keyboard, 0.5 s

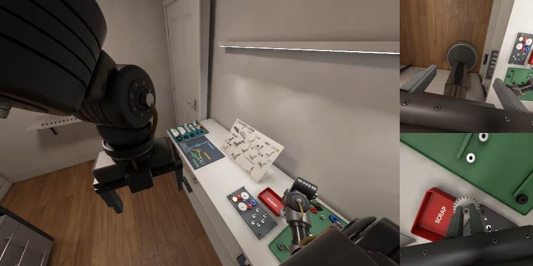R 443 724 334, 1 100 0, -26 0 -96, 13. L -102 263 157, 0 100 0, 92 0 39, 110. Base. Head -23 34. Camera 799, 0 57 82, 100 0 0

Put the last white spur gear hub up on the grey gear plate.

R> a92 f8 w32 e1 x13
